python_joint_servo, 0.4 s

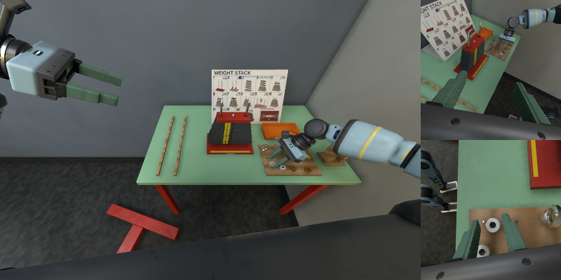R joints 88 63 -87 86 111 -62 98, 481 -337 51, -3 50 -87, 100 6 0, 35. L joints 83 42 -21 109 -76 88 -20, 482 166 432, 17 -82 -54, -98 -20 -1, 74. Torso joints 439. Base. Head -7 49. Camera 173 -10 589, 65 -8 -75, -12 -99 0
right.servo_j([1.533, 1.101, -1.518, 1.508, 1.944, -1.085, 1.712])
right.gripper.move(0.035)
left.servo_j([1.447, 0.728, -0.370, 1.894, -1.331, 1.528, -0.344])
left.gripper.move(0.074)
torso.move(0.439)
base.move(0.000, 0.000, 0.000)
head.move(-0.121, 0.850)

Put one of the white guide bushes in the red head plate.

right.servo_j([1.505, 1.086, -1.520, 1.491, 1.939, -1.060, 1.699])
